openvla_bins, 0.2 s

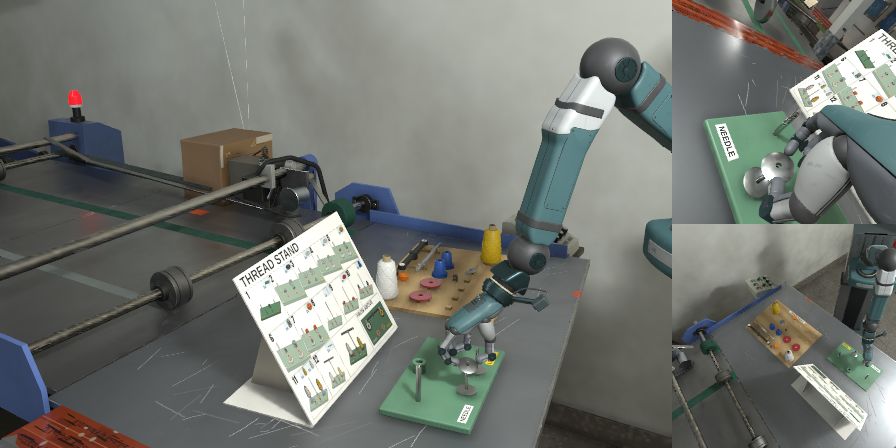R 243 264 1331, 0 97 25, -99 4 -14, 19, tips 16 22 107, 17 69 108, 6 44 65. Base. Camera 757, -2 -95 -32

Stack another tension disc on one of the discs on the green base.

127 128 128 115 143 135 12 128 128 128 128 128 128 128 128 128 128 128 128
